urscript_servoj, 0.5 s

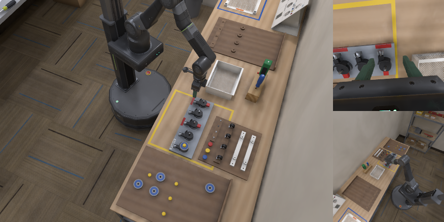R joints 1 45 82 0 53 -17, 587 -71 892, 0 0 -100, -27 96 0, 67. Torso joints 455. Base. Camera 1019 -876 2189, -32 39 -86, 77 64 0
servoj([0.0163, 0.7899, 1.4282, 0.0075, 0.9214, -0.2991])
rq_move(100)
set_torso([0.455])
set_base([0.000, 0.000, 0.0000])

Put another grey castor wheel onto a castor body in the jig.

servoj([0.0168, 0.7902, 1.4275, 0.0084, 0.9219, -0.3000])
set_base([0.031, -0.102, 0.0018])
